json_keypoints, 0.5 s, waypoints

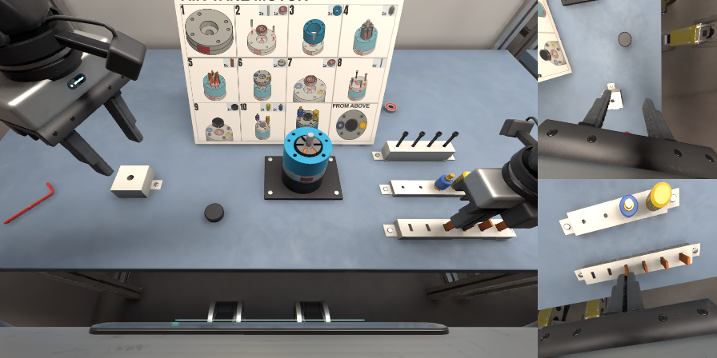R 268 -325 62, 0 0 -100, 0 -100 0, 3. L 313 199 192, 0 0 -100, -93 36 0, 50. Base. Head 0 57. Camera 110 0 436, 54 0 -84, 0 -100 0
{"right": {"points": [268.3, -324.7, 182.1, 268.2, -313.2, 62.1, 268.2, -336.0, 62.0]}, "left": {"points": [313.5, 199.5, 312.5, 280.6, 212.1, 192.5, 346.0, 186.7, 192.4]}, "base": [0.0, 0.0, 0.000], "head": [0.000, 1.000]}

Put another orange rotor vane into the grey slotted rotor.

{"right": {"points": [273.1, -316.7, 262.1, 272.2, -306.6, 142.2, 273.3, -326.5, 142.1]}, "left": {"points": [313.4, 199.5, 312.6, 280.6, 212.1, 192.6, 345.9, 186.7, 192.5]}, "base": [0.1, 0.1, 0.000], "head": [0.000, 0.998]}
